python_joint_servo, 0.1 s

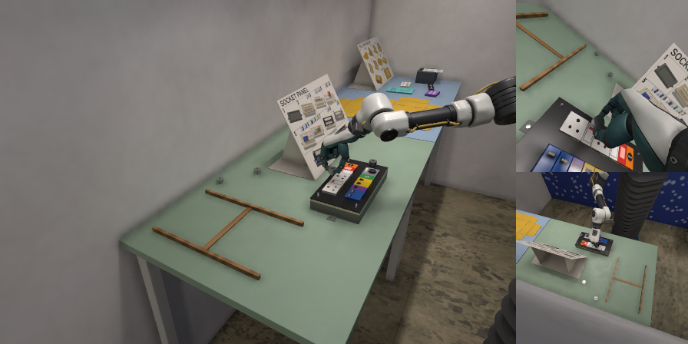R joints -6 45 89 21 -54 44, 414 -542 100, 2 3 -100, 82 -58 0, 10, tips 15 30 124, 15 64 125, 7 45 62, -10 43 56, -22 42 51. Torso joints 454. Base. Camera 667 354 599, -2 -87 -48, -100 5 -4
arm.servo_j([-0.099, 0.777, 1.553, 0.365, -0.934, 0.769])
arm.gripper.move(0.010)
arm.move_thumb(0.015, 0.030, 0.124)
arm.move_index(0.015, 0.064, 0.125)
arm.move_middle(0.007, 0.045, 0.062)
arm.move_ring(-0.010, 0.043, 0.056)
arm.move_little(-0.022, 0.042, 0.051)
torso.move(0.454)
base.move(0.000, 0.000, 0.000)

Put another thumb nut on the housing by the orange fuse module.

arm.servo_j([-0.169, 0.869, 1.509, 0.393, -0.888, 0.885])
arm.gripper.move(0.000)
arm.move_thumb(0.016, 0.041, 0.121)
arm.move_index(0.017, 0.051, 0.121)
arm.move_ring(-0.011, 0.043, 0.055)
